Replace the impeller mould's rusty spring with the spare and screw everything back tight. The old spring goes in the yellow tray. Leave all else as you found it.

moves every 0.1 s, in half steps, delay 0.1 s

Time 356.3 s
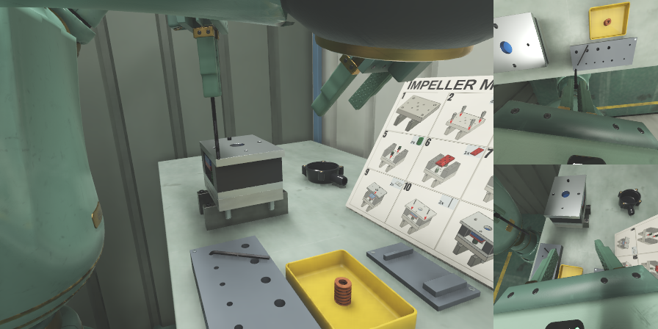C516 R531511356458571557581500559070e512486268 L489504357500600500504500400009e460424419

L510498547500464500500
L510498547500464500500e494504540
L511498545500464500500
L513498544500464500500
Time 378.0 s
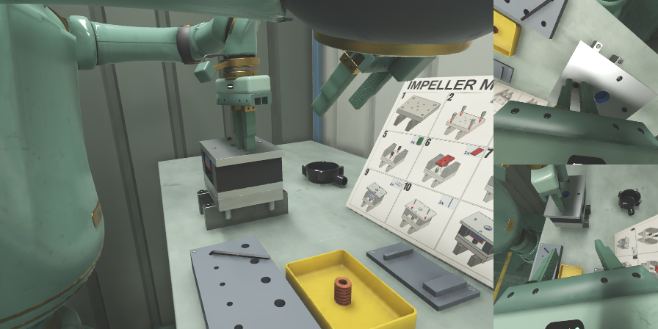C516 R531511356458571557581500559070e512486269 L498531388500600500433500574016e465474453

L501498498500396500500
L500498500500396500500
L498498499500396500500
L498498499500396500500
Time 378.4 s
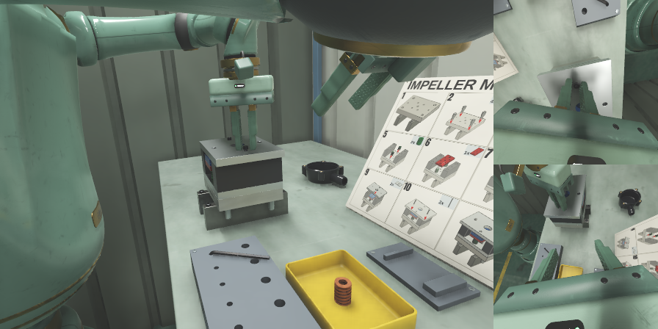C516 R531511356458571557581501559070e512486269 L498531388500600500400500504016e465466452

L497498501500398500500
L497498501500396500500
L498500499500396500500
L500500500500398500500
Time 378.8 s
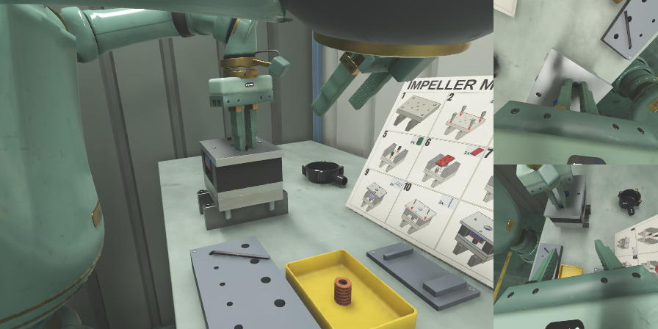C516 R531511356458571557581501559070e512486269 L498531388500600500427500432016e465458450

L500498500500396500500
L498498499498396499500
L498500499498396499500
L498500499500396500500
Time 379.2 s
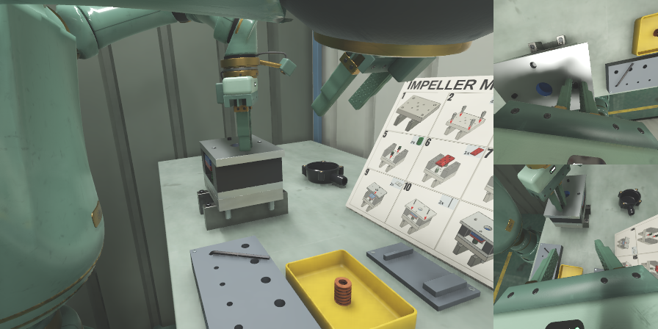C516 R531511356458571557581501559070e512486269 L498531388500600500497500400016e464450447

L498498499500396500500
L498498499500400500500
L498498499500420500500
L500498500500442500500
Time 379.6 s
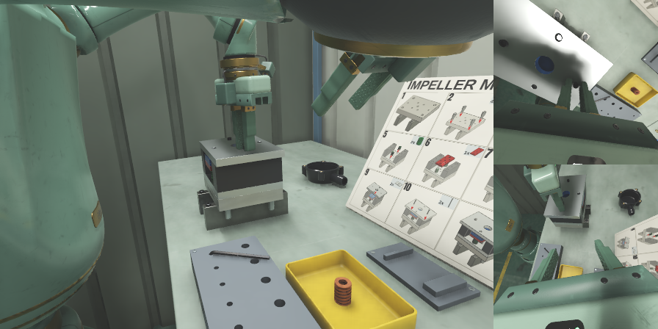C516 R531511356458571557581501559070e512486269 L498531389500600500569500428016e463442442

L500498500500468500500
hold
hold
L498500499500502500484
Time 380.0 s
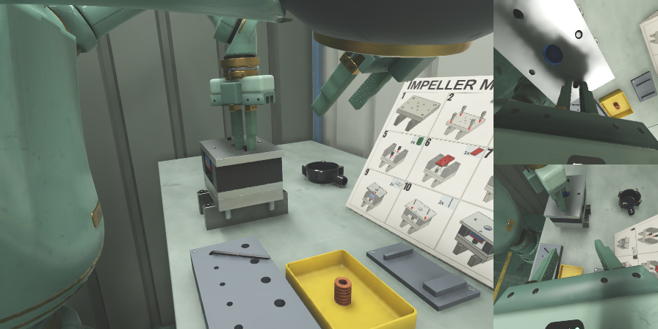C516 R531511356458571557581501559070e512486269 L498531389500600500586500449016e463439440

hold
hold
hold
L500498500500504500500
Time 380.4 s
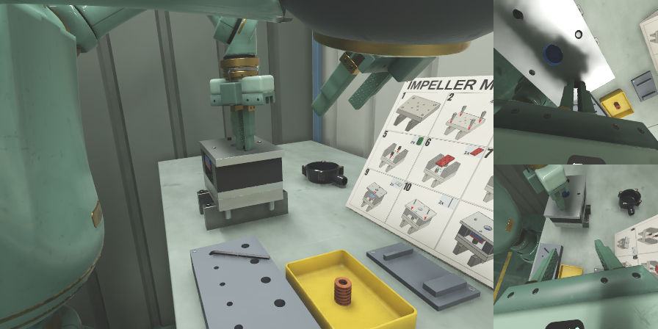C516 R531511356458571557581501559070e512486269 L498531389500600500586500449009e463439440

L500498500500522500500
L500498500500544500500
L500498500500572500500
L500498500500594500500
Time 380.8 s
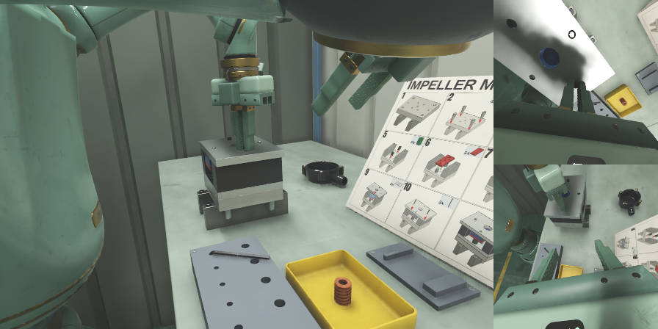C516 R531511356458571557581501559070e512486269 L498531389500600500571501429009e463443442

L500498500498602499500
L500500500498604499500
L500500500500604500500
L500500500500604500500
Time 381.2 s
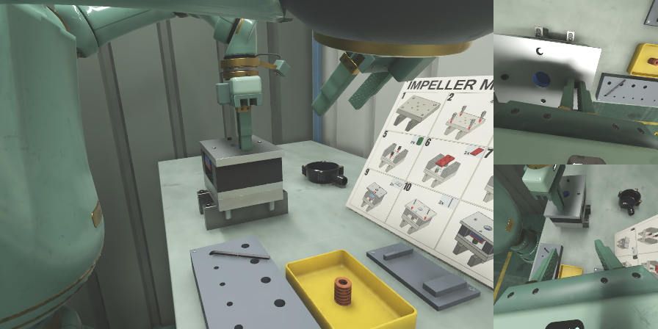C516 R531511356458571557581500559070e512486268 L498531388500600500501500400009e464451447

L500500500500602500500
L500500500501602498500
L500498500500604500500
L500498500500604500500
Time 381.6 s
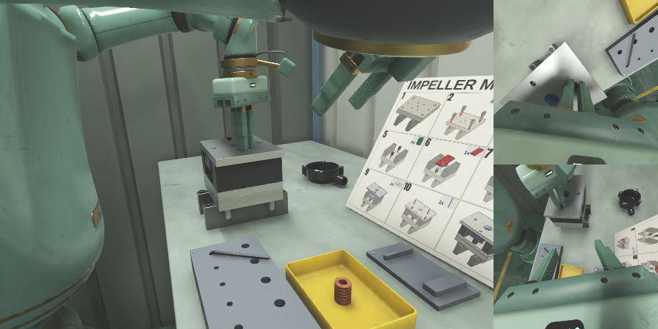C516 R531511356458571557581500559070e512486268 L498531388500600500430500429009e465459450

L500498500498604499500
L500498500498604499500
L500498500501602498500
L500498500501602498500
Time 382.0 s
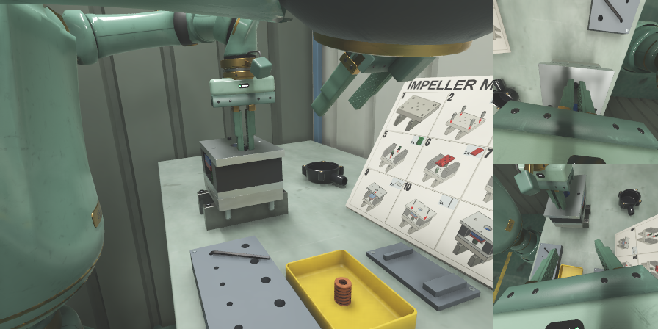C516 R531511356458571557581500559070e512486269 L498531388499600500400499501009e465467452

L500498500500604500500
L500498500500604500500
L500498500500604500500e499542504
L500498500498604499500
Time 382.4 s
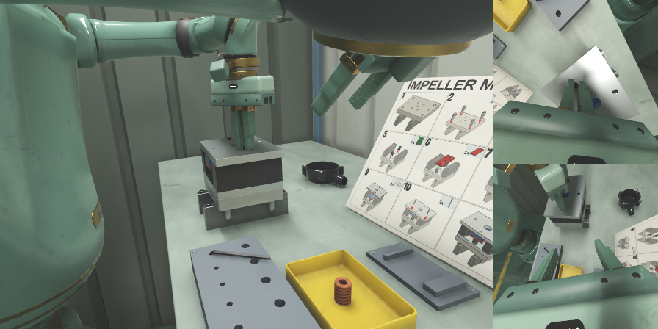C516 R531511356458571557581500559070e512486269 L498531388499600500423499564009e465472453

L500498500498604499500
L500498500499604497500
L500498500501604498500
L500498500501604498500
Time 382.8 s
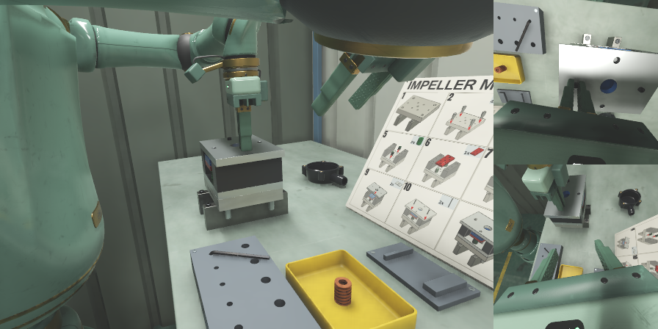C516 R531511356458571557581500559070e512486269 L498531388500600500492500600009e465481453

L500498500500604500500
L500498500500604500500e498540493
L500498500500602500500
L500498500498604499500
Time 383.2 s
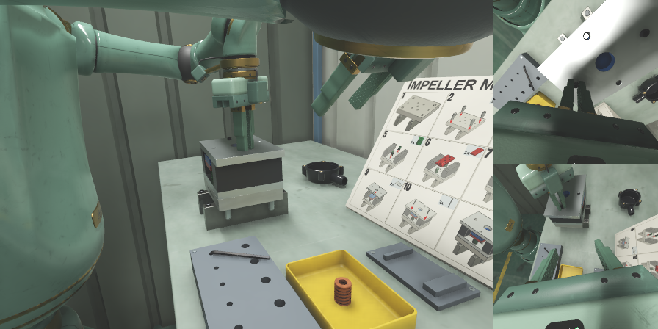C516 R531511356458571557581500559070e512486269 L498531388500600500566500575009e464489451

L500498500498604499500
L500498500500600500500
L500498500501582498500
L500498500501558498500e497526491
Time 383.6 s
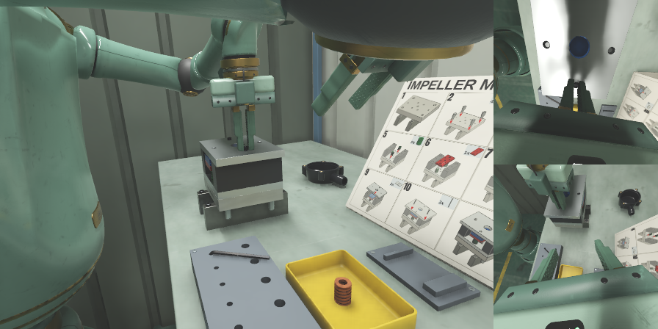C516 R531511356458571557581500559070e512486268 L498531389499600500600501508009e464496449

L500498500500532500500
hold
hold
L500498500500498500514
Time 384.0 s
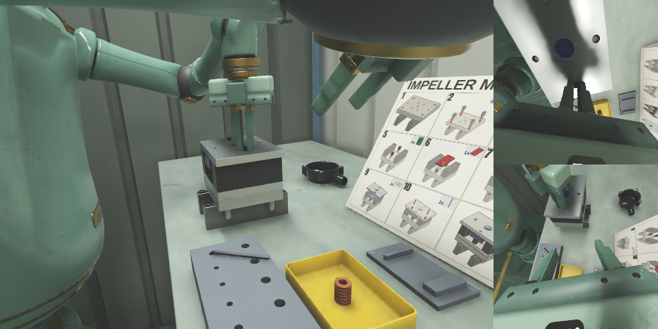C516 R531511356458571557581500559070e512486269 L498531389500600500598500479009e463499448

L498498499500498500507
hold
hold
hold
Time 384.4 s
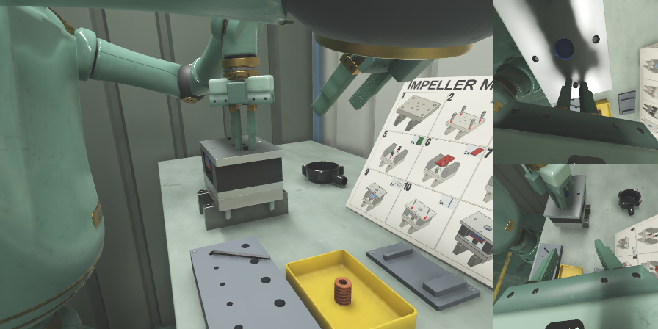C516 R531511356458571557581501559070e512486269 L498531389500600500598500480016e463499448

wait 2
L500500500500496500500
L500500500500478500500
L498498499500456500500
L498498499501428498500
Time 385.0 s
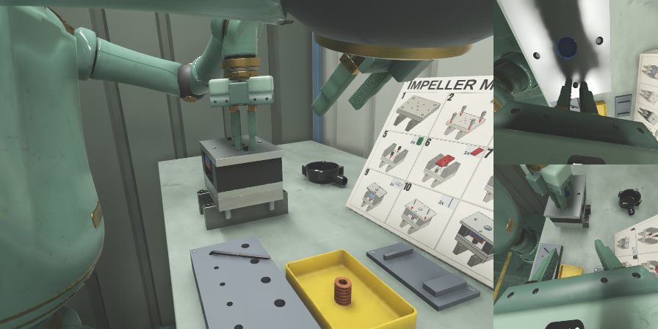C516 R531511356458571557581501559070e512486269 L498531389499600500600501492016e464499448

L500498500501406498500
L500498500500398500500
L500498500500398500500e503470509
L500500500500396500500
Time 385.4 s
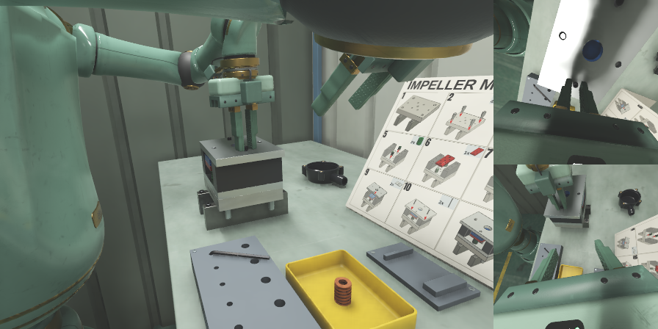C516 R531511356458571557581500559070e512486269 L498531388500600500581500558016e464491451

L498500499498396499500
L498498499498396499500
L498498499500396500500
L500498500500396500500
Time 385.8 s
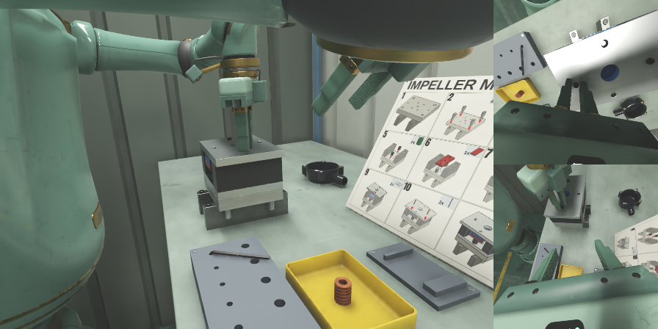C516 R531511356458571557581500559070e512487268 L498531388500600500516500599016e465484452

L498498499500396500500
L498500499500396500500e499472502
L498500499500398500500
L498498499500398500500
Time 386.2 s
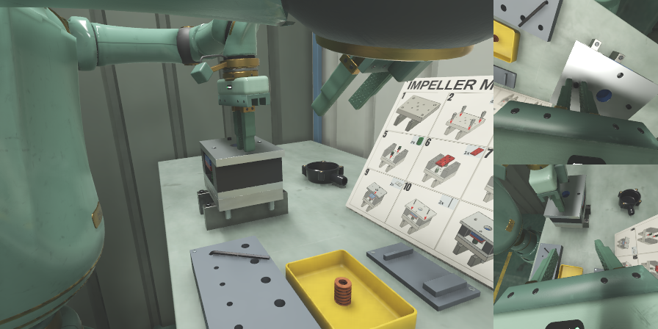C516 R531511356458571557581500559070e512486268 L498532388500600500440500580016e465476453

L498498499500396500500
L500498500500396500500
L500498500500396500500
L498498499500396500500
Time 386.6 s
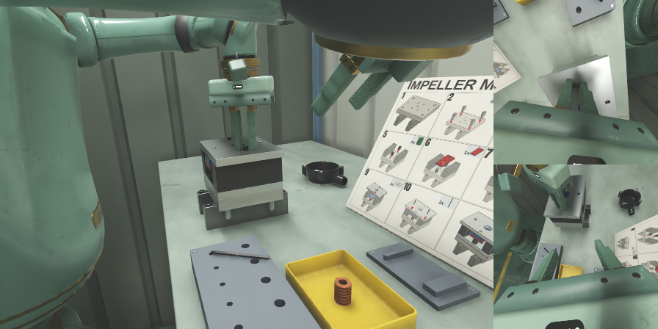C516 R531511356458571557581501559070e512486269 L498531388500600500401500514016e465468452

L498498499500396500500
L498498499500396500500
L497498501498396499500
L498498499498398499500
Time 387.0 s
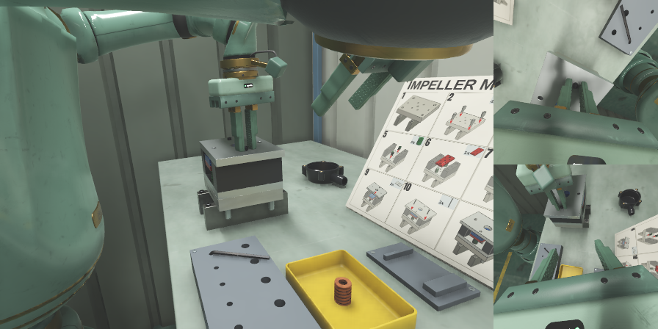C516 R531511356458571557581501559070e512486269 L498531388500600500421500439016e465460450

L498498499500398500500
L500500500500396500500
L500500500500396500500
L498498499499396502500
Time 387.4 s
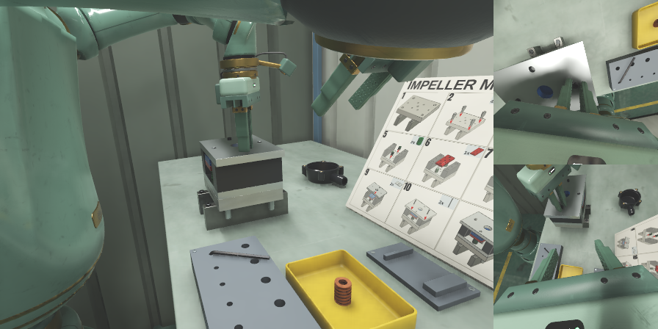C516 R531511356458571557581501559070e512486269 L498532388500600500488500401016e464452448

L498498499500396500500
L500498500500396500500
L500498500498400499500
L498498499500420500500
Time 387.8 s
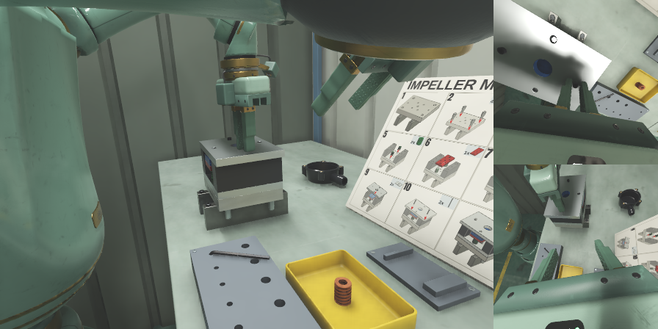C516 R531511356458571557581501559070e512486269 L498531388500600500569500428016e463442442

L497498501500442500500
L500498500500468500500
hold
hold
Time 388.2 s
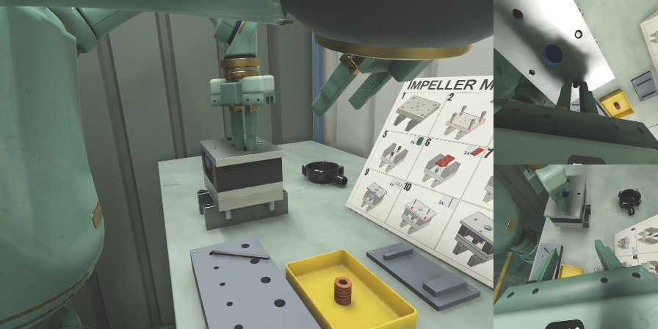C516 R531511356458571557581501559070e512486269 L498531388499600500586500449016e463439440

hold
L498498499501502498484
hold
L500500500500500500500
hold
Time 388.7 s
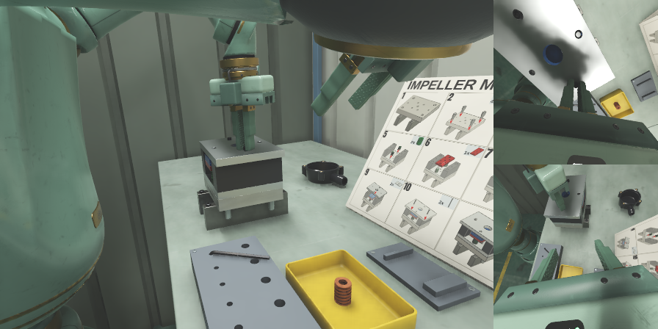C516 R531511356458571557581501559070e512486269 L498531389500600500586500449009e463439440

L500500500500512500500
L498500499500532500500
L498500499500558500500
L498498499500584500500
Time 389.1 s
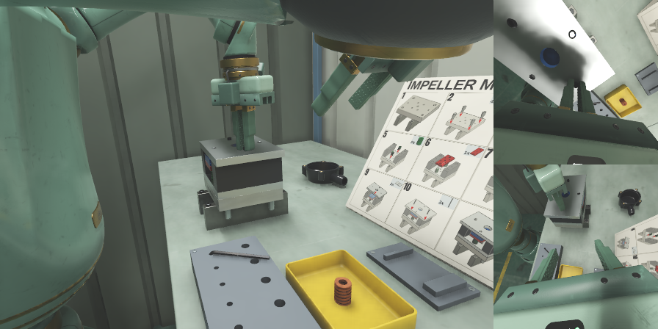C516 R531511356458571557581501559070e512486269 L498531389500600500576500435009e463440441

L498498499500600500500
L500500500498604499500
L500500500500604500500
L500498500500604500500
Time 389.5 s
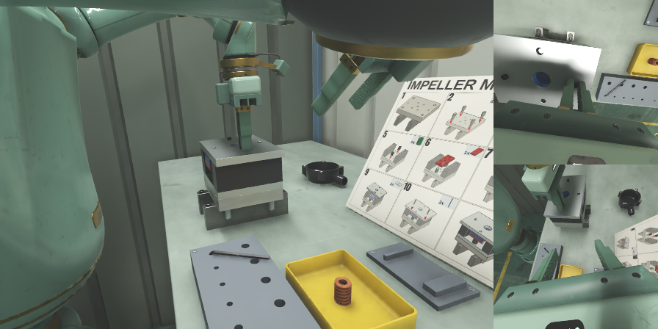C516 R531511356458571557581500559070e512486268 L498531388500600500511500401009e464448446

L500498500500602500500
L500498500500602500500
L500498500500604500500
L500498500500604500500
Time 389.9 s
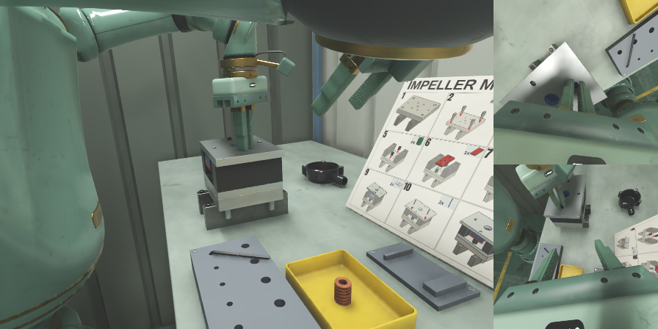C516 R531511356458571557581500559070e512486268 L498531388500600500429500429009e465458450

L500498500500604500500
L500498500500604500500
L500500500500602500500
L500500500498604499500
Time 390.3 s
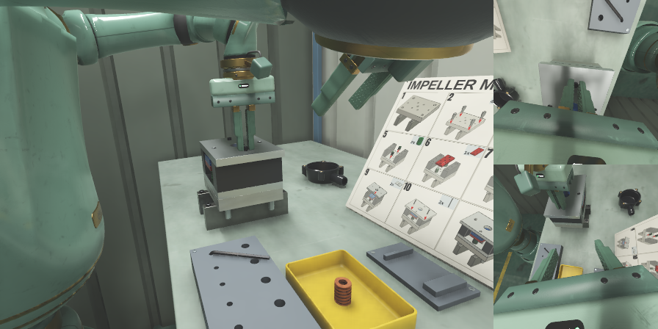C516 R531511356458571557581500559070e512486268 L498531388500600500400500491009e465464452

L500500500498604499500
L500498500501604498500
L500498500501604498500
L500498500500602500500e499542502
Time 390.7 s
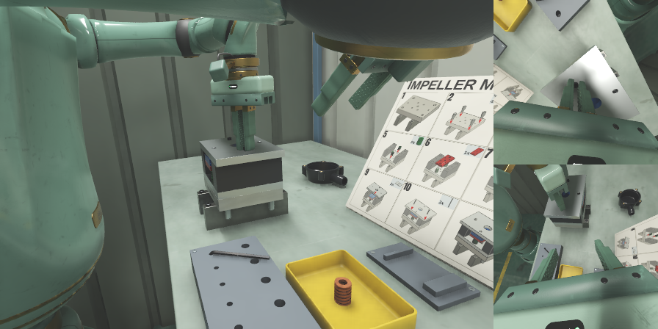C516 R531511356458571557581500559070e512486268 L498531388500600500430500572009e465473453

L500498500500602500500
L500498500498604499500
L498500499498604499500
L498500499501604498500
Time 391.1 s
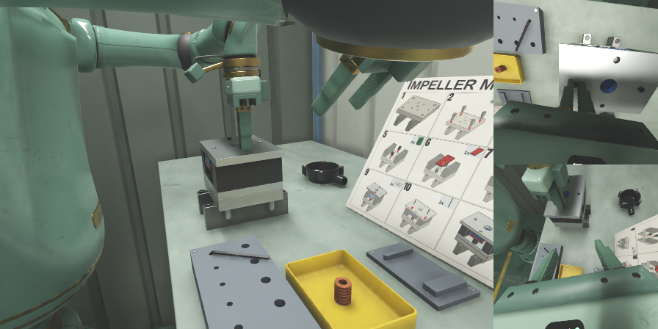C516 R531511356458571557581500559070e512486268 L498531388499600500492500600009e465480453

L500500500501604498500
L500500500500604500500
L500500500500604500500e496540492
L500500500500604500500
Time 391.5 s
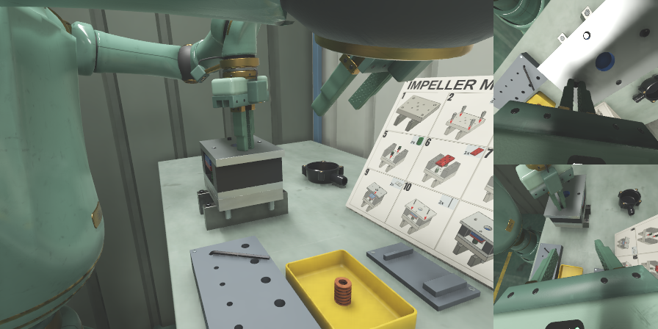C516 R531511356458571557581500559070e512486268 L498531388500600500573500568009e464489451

L500500500500604500500
L500500500500602500500
L500500500500590500500e497536489
L500500500500572500500
